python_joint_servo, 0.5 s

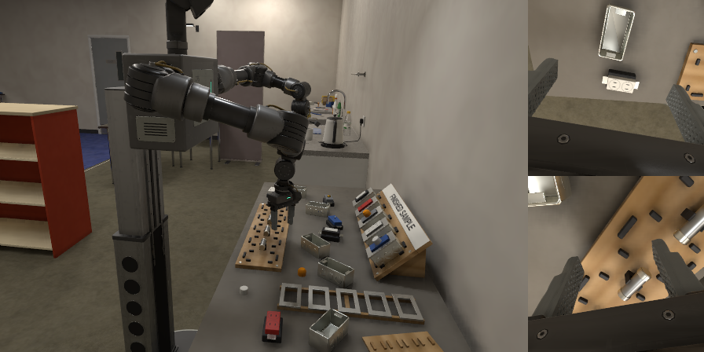R joints 75 -9 -111 85 -70 -13 44, 401 42 87, 0 0 -100, -64 -77 0, 70. L joints 110 74 -125 94 -73 4 -79, 419 585 241, 0 0 -100, -13 -99 0, 110. Torso joints 930. Base. Camera 500 -1132 619, -14 95 -29, 99 15 2
right.servo_j([1.301, -0.149, -1.944, 1.482, -1.217, -0.236, 0.761])
right.gripper.move(0.070)
left.servo_j([1.911, 1.300, -2.180, 1.646, -1.282, 0.070, -1.372])
left.gripper.move(0.110)
torso.move(0.930)
base.move(0.000, 0.000, 0.000)

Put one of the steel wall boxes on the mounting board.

right.servo_j([1.384, 0.127, -1.949, 1.849, -1.232, -0.289, 0.645])
left.servo_j([1.628, 1.231, -2.205, 1.536, -0.988, 0.040, -1.390])
left.gripper.move(0.072)
